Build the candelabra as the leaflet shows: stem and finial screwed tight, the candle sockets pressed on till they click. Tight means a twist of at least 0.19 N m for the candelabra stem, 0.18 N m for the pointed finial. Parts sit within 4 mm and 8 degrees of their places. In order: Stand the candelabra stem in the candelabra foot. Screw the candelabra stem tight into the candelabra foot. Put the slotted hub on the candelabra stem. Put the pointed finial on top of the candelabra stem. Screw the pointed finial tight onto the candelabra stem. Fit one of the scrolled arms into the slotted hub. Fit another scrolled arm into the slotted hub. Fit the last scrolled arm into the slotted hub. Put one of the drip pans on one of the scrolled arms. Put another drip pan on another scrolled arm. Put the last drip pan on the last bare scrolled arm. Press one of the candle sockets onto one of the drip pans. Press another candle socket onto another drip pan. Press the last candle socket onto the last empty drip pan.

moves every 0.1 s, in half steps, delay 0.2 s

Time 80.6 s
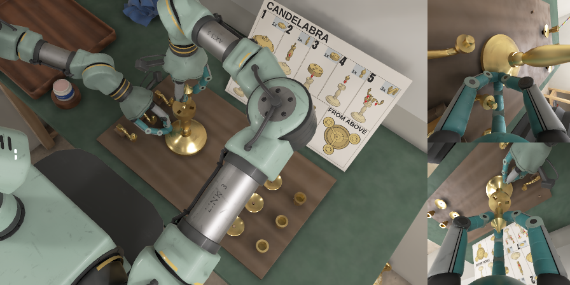C562 R487693387500600500525500597020t500482646i515509646m483510646e528626329 L473742391568569476565428476000t500505646i505496646m495496646e366683413

hold
hold
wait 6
R501510496t500515493i483490491m518486489
R501522496t500514494i485491492m516487490
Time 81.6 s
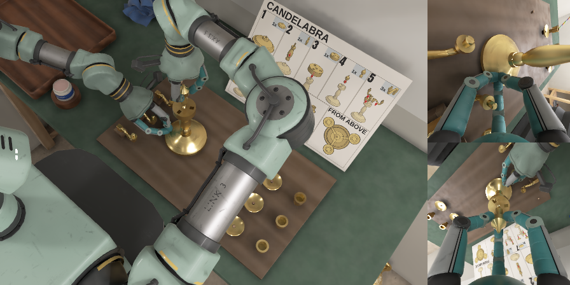C562 R486693387500600500526500597020t500482646i515509646m483510646e528627330 L473742391568569476565428476000t500505646i505496646m495496646e366683413

R501530498t500513494i487491493m515488491
R501526498t500512494i488492493m514489491
Rt500512495i488492494m514490492
Ri489493494m513490492
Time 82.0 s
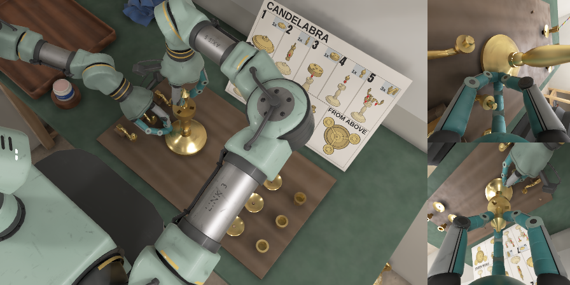C562 R487698387500600500525500597021t500481647i516508646m483509646e528629330 L473742391568569476565428476000t500505646i505496646m495496646e366683413

R503500495t500512495m512490493
R503500495t500511495
hold
Rm512491493
R503500495500524500500
R501500498500566500500
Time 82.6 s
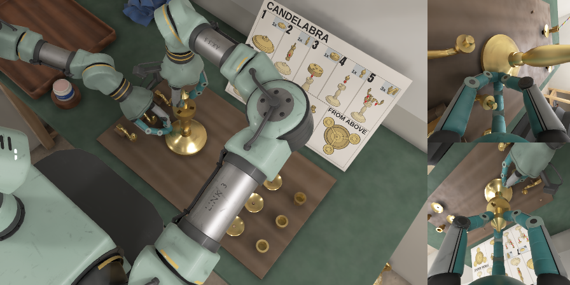C562 R486698387500600500525500597021t500482647i516508646m483509646e528630331 L473742391568569476565428476000t500505646i505496646m495496646e366683413

R501500498500606500500i489494495
R501500498500628500500e502522508
R501500498500634500500
R501500498500636500500m510490494
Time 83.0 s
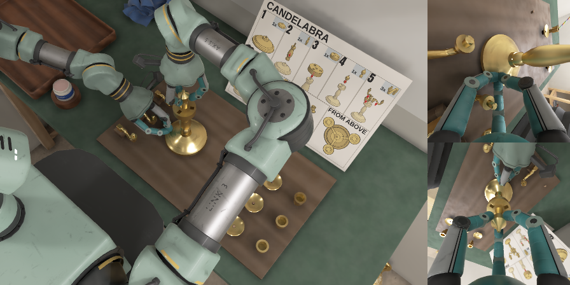C562 R486698387500600500569500573021t500481647i517508646m484510646e529631331 L473742390568569476565428476000t500505646i505496646m495496646e366683413

R501500498500636500500
R501500498500636500500
R501502498500636500500
R501502498500636500500
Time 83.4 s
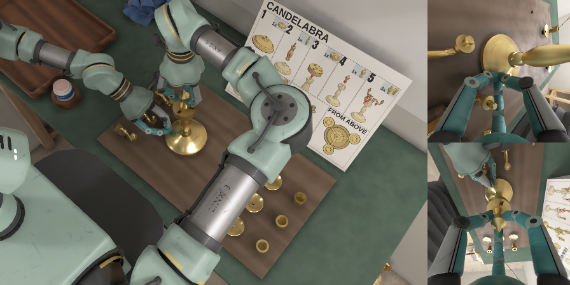C562 R487698387500600500600500501021t500481647i517508646m483509646e530634331 L473742390568569476565428476000t500505646i505496646m495496646e366683413

R503500497500636500500e504528505
R503500497500634500500
R503500497500634500500
R503500497500636500500
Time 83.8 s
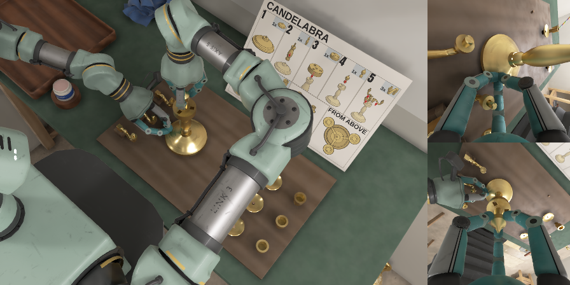C562 R487698387500600500563500422021t500481647i516508646m483509646e530638332 L473742390568569476565428476000t500505646i505496646m495496646e366683413

R501500498500636500500
R501500496500636500500
R501500496500636500500e498532509
R501500496499636498500
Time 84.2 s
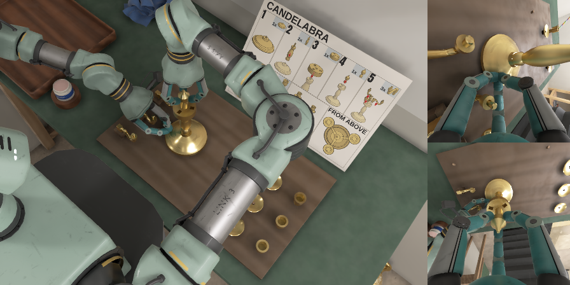C562 R487698387500600500497500400021t500481647i516508646m482509646e531641332 L473742390568569476565428476000t500505646i505496646m495496646e366683413

R501500496500636500500
R501500496500634500500
R501500496500634500500
R501500496500636500500
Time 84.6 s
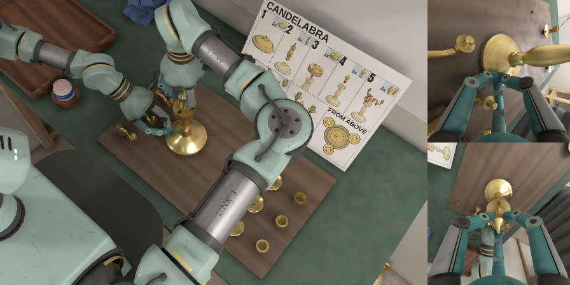C562 R487698387500600500426500432021t500482647i516508646m482509646e531646333 L473742391568569476565428476000t500505646i505496646m495496646e366683413

R499500496500636500500e493538510
R501500496500636500500
R501500496500636500500
R501500496500636500500
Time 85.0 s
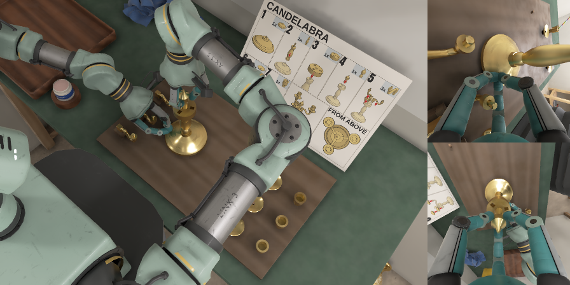C562 R487698387500600500400500506021t500482646i516508646m482509646e531652333 L473742391568569476565428476000t500505646i505496646m495496646e366683413

R501500496500636500500e493524506
R501500496500634500500
R501500496500610500500
R501500496500568500500
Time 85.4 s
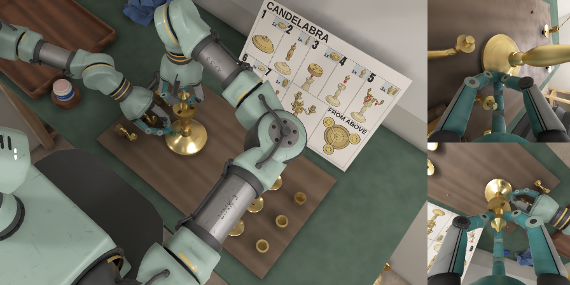C562 R487698387500600500435500576021t500482646i516509646m482509646e530656334 L473742391568569476565428476000t500505646i505496646m495496646e366683413

hold
hold
R501498496500502500500
hold
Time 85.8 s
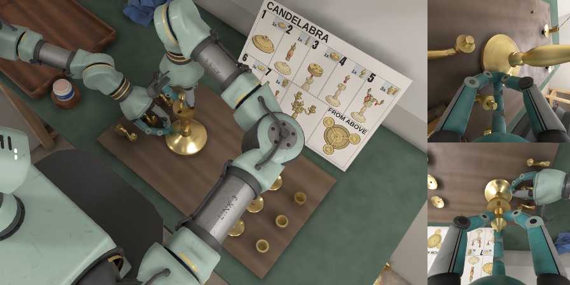C562 R487698387500600500461500592021t500482646i516509646m482509646e530658335 L473742391568569476565428476000t500505646i505496646m495496646e366683413

hold
R501500496500496500500t500508496i492495496m509493495
R503500495500490500500t500503499i497498499m503497499
R503500495500472500500t500499500i501500500m499500500
R501500496500450500500t500498500i502501500m498501500
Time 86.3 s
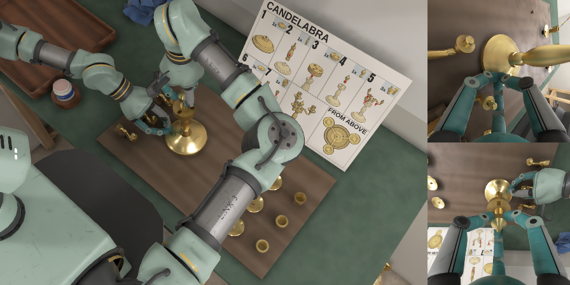C562 R487698387500600500460500592022t500482646i516509646m482510646e530658334 L473742391568569476565428476000t500505646i505496646m495496646e366683413

R501500496500416500500t500496500i503501500m497501500
R501498498500388500500t500496500i503501500m497502500
R501496498500370500500t500494500i505503500m495503500
R501496498500364500500t500495500m497502500
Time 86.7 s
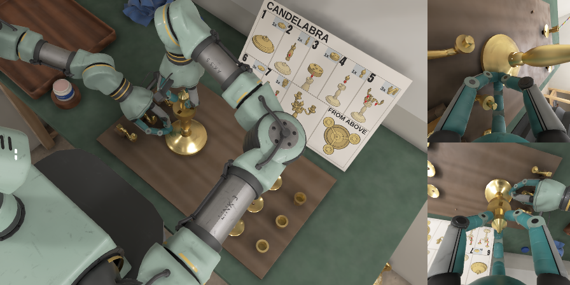C562 R487699387500600500432500574028t500479646i519510647m480511647e531655334 L474742391568569476565428476000t500505646i505496646m495496646e366683413

R501496498500364500500
R501496498500362500500
R501496498500362500500e498472499
R501496498500362500500
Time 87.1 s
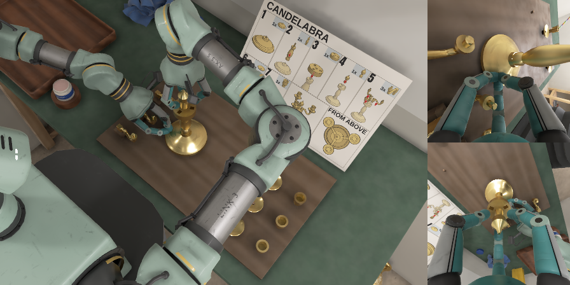C562 R487699387500600500400500492038t500473647i523513647m476513647e531648333 L473742391568569476565428476000t500505646i505496646m495496646e366683413

R501496498500362500500
R499496498501362502500
R499496498501362502500
R499496498501362502500
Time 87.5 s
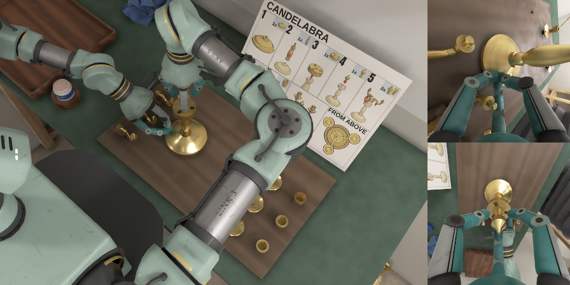C562 R487698387501600500430500428038t500473647i523513647m476513647e531643332 L473742391568569476565428476000t500505646i505496646m495496646e366683413

R499496498502362499500
R499496498502362499500e496484499
R499496496500362500500
R499498496500362500500
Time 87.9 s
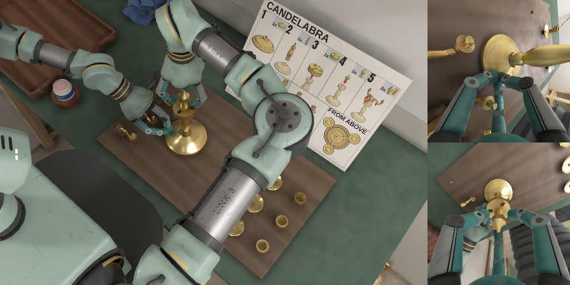C562 R487698387500600500515500401038t500473647i523513647m476513647e530638332 L473742391568569476565428476000t500505646i505496646m495496646e366683413

R499496498500362500500
R501498498500362500500
R499496498500364500500
R499498496501364502500
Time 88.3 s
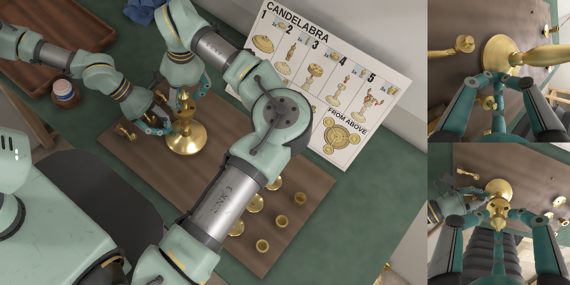C562 R487698387500600500576500435038t500473647i523513647m476513647e529635331 L473742391568569476565428476000t500505646i505496646m495496646e366683413

R499498496501362502500
R501498496500362500500
R501496496500362500500
R499496496500362500500e494492502
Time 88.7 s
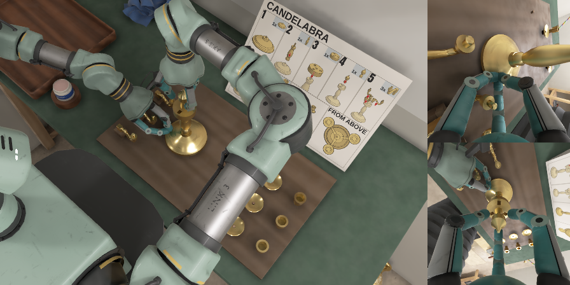C562 R487698387500600500598500521038t500473647i523513647m476513647e529632331 L473742391568569476565428476000t500505646i505496646m495496646e366683413

R499496496500362500500
R501498498500362500500
R501498498500362500500
R501496498500370500500
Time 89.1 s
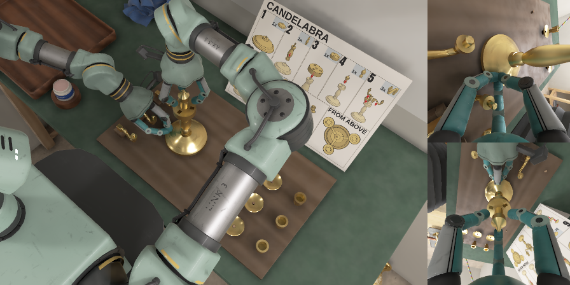C562 R487698387500600500560500580038t500473647i523513647m476513647e528630331 L473742391568569476565428476000t500505646i505496646m495496646e366683413

R501496498500408500500
R501496496500450500500
hold
hold
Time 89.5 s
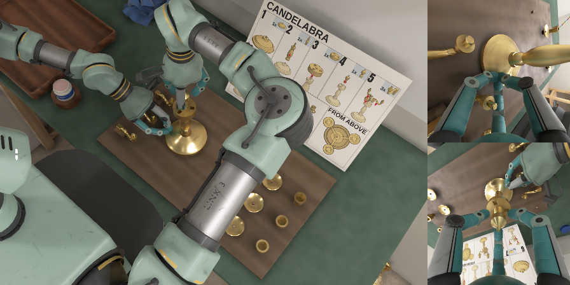C562 R487698387500600500494500600038t500473647i523513647m476513647e527628331 L473742391568569476565428476000t500505646i505496646m495496646e366683413

hold
hold
Rt500508500i492496500m508496500
Rt500512500i489494500m511494500
Rt500512500i490494500m511494500
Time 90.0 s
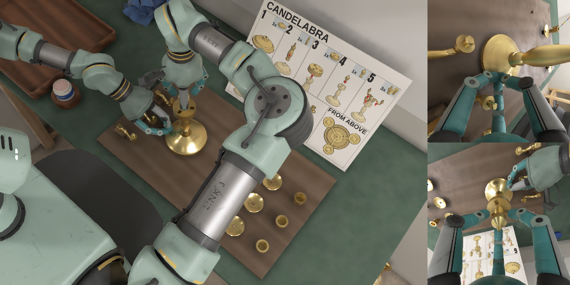C562 R487698387500600500492501600035t500475647i522513647m477512647e527628330 L473742391568569476565428476000t500505646i505496646m495496646e366683413

Rt500502499i496498498m504498498
Rt500505496i492495494m507497495
Rt500507495i489493493m509495493
R501498498500526500500t500505497i492495495m507496496
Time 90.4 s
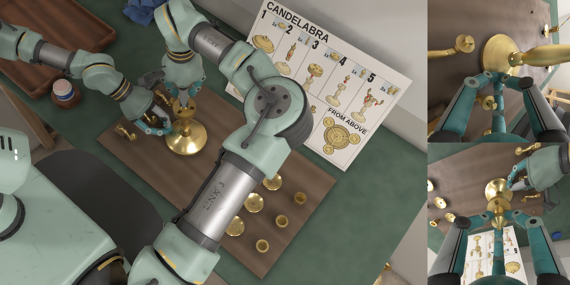C562 R487698387500600499492501600023t500481647i517510647m483509647e527628331 L473742391568569476565428476000t500505646i505496646m495496646e366683413

R501496496500572500500m506497497
R499496496500612500500i492496496e505516503
R499496496502634499500
R499496496502640499500
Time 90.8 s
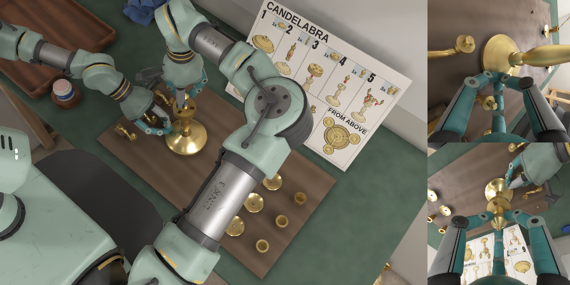C562 R487698387500600499534501594022t500481646i518509646m484510646e528629331 L473742391568569476565428476000t500505646i505496646m495496646e366683413

R499496496502644499500t500507497i490495495m507495496
R499496498500644500500t500508497i489494495m508494496
R501496498500644500500i488494494m509494495
R501496498500644500500
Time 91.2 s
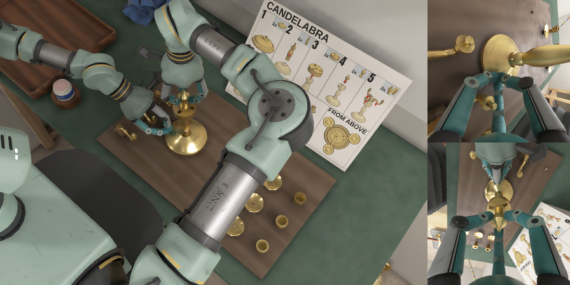C562 R487698387500600500589500546022t500481646i517509646m484509646e529631331 L473742391568569476565428476000t500505646i505496646m495496646e366683413

R501496498502644499500t500508496e504524505
R501496498502644499500
R501496498502644499500
R501496498500644500500
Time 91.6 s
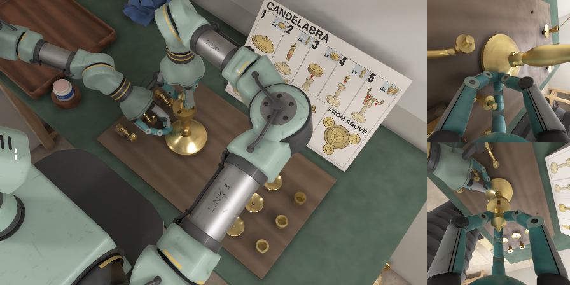C562 R487698387500600500593500464022t500481646i517509646m484509646e530634331 L473742390568569476565428476000t500505646i505496646m495496646e366683413

R501496498500642500500
R501496498500642500500
R499494498500644500500
R501494498500644500500e502528506
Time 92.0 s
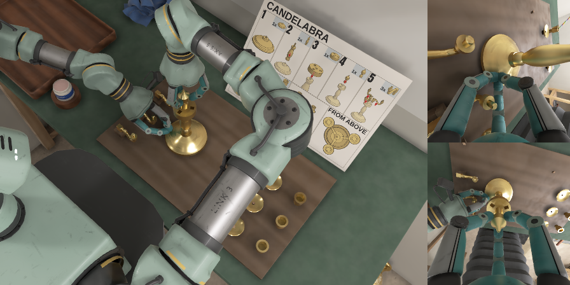C562 R487698387500600500535500406022t500481646i516509646m483509646e530637332 L473742391568569476565428476000t500505646i505496646m495496646e366683413

R501494498500644500500i490494495m510494495
R501496498499644498500
R499496496499644498500
R499496496499644498500
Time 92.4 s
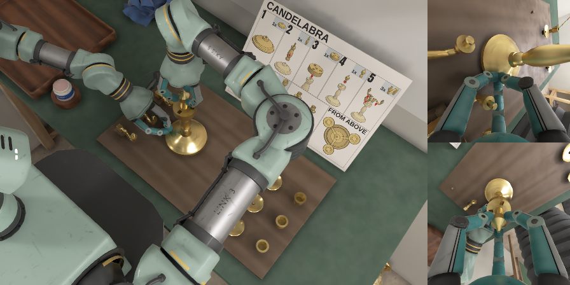C562 R487698387500600500443500418022t500481645i516510646m483510646e531642332 L473742391568569476565428476000t500505646i505496646m495496646e366683413

R501496496500642500500e496534509
R501496496500642500500
R501496496500644500500
R501496496500644500500m509492495
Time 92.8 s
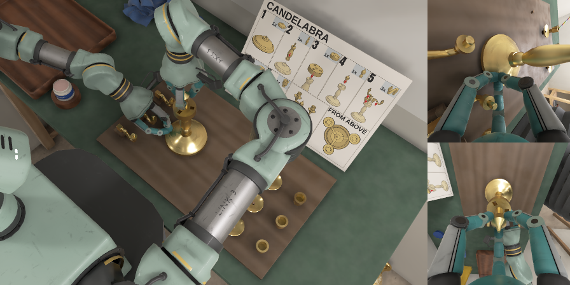C562 R487698387500600500402500478022t500481645i517509646m484510646e531647333 L473742391568569476565428476000t500505646i505496646m495496646e366683413

R501496496500644500500
R501496496500644500500
R501496498500644500500
R501496498500618500500
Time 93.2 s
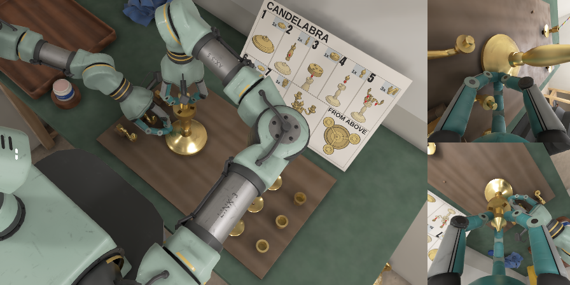C562 R487698387500600500426500568022t500481645i517509646m483509646e531653334 L473742391568569476565428476000t500505646i505496646m495496646e366683413

R501496498500572500500
hold
R501496496t500507498i490495496m508493496
Rt500505498i493497497m505494497
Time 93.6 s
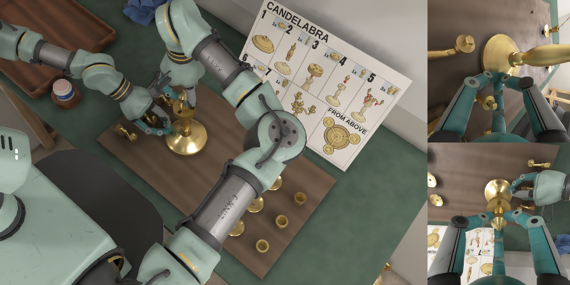C562 R487698387500600500460500592022t500481645i517509646m484509646e530656334 L473742391568569476565428476000t500505646i505496646m495496646e366683413

hold
Rt500504499i494497498m504496498
R501496496500496500500t500501499i498499499m502499499
R501496496500490500500t500499500i501500500m500501500
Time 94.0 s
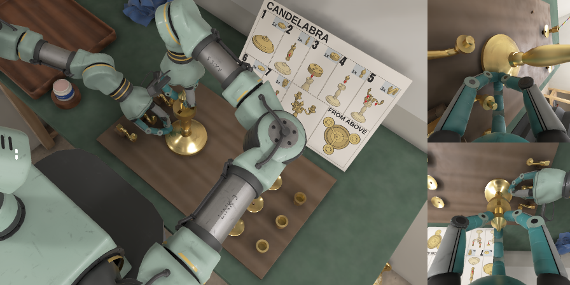C562 R487698387500600500461500592023t500481646i517509646m483509646e530656334 L473742391568569476565428476000t500505646i505496646m495496646e366683413

R501496498500474500500t500498500i502501500m498501500e497502503
R501498498500452500500t500497500i503501500m497501500
R499498496500418500500t500496500i503501500m496502500
R499498496502390499500t500496500i504502500m496502500
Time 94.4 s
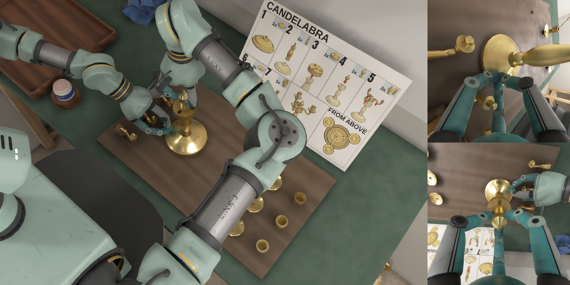C562 R487698387500600499449500586027t500478646i519511647m481511646e530656334 L474742391568569476565428476000t500505646i505496646m495496646e366683413

R499498496502372499500t500497500m497502500
R501498496500366500500t500498501i502502500
R501498496500364500500
R501496496500362500500
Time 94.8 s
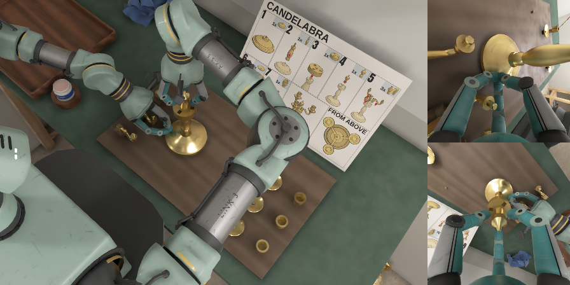C562 R487698387500600500405500533036t500474646i523513647m478513646e531651333 L473742390568569476565428476000t500505646i505496646m495496646e366683413

R499498498500362500500t500499500m499501500
R499496498500362500500e496476499
R499498496500362500500
R499496496500362500500
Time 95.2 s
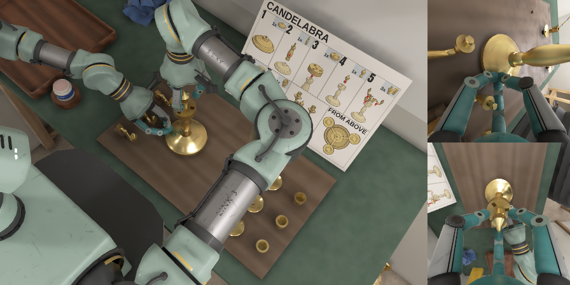C562 R487698387501600500412500453038t500473647i523513647m477513646e531645333 L473742391568569476565428476000t500505646i505496646m495496646e366683413

R501496496500362500500
R501496498501362502500
R501498496501362502500
R501498498500362500500
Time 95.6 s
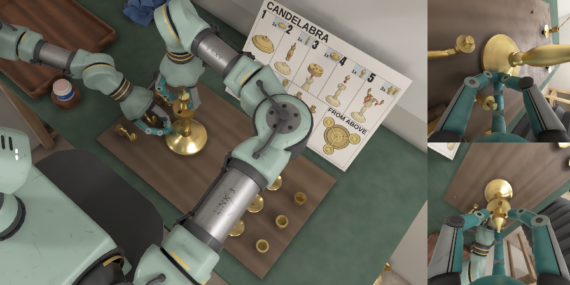C562 R487698387500600500474500403038t500473647i523513647m477514646e531640332 L473742391568569476565428476000t500505646i505496646m495496646e366683413

R499498496500362500500
R499496498500362500500
R501498496500362500500e498490499
R501498498501362502500
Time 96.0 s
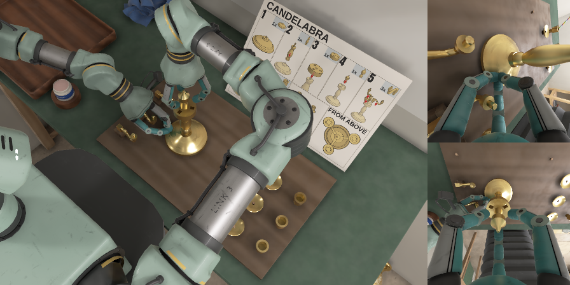C562 R487698387500600500561500421038t500473647i523513647m477514646e530636331 L473742391568569476565428476000t500505646i505496646m495496646e366683413

R501498496501362502500
R501498498501362502500
R501496496500362500500
R499496496500362500500
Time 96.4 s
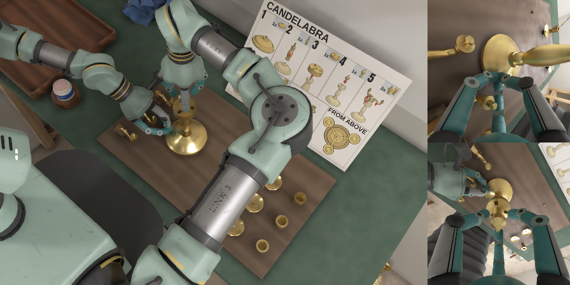C562 R487698387499600500598500481038t500473647i523513647m477514646e529634331 L474742391568569476565428476000t500505646i505496646m495496646e366683413

R499496496500362500500
R499498498500362500500
R501498498500362500500
R501498498501362502500
